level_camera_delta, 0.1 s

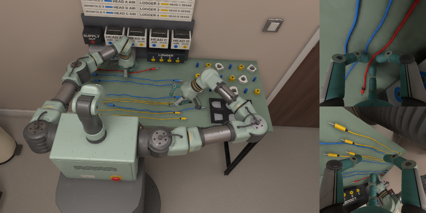R 124 1035 689, -55 84 2, -84 -55 3, 59, tips 0 -37 146, 32 19 147, -32 19 147. L -137 1164 970, 0 100 6, -83 -3 55, 19, tips 0 18 133, 15 -9 133, -15 -9 133. Base. Camera 2035, 4 85 53, 100 -5 0

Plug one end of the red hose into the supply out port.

R500500500500500500501t500500500i501500499m499500499 L499510503501501500501t500500500i500500500m500500500 B500500500
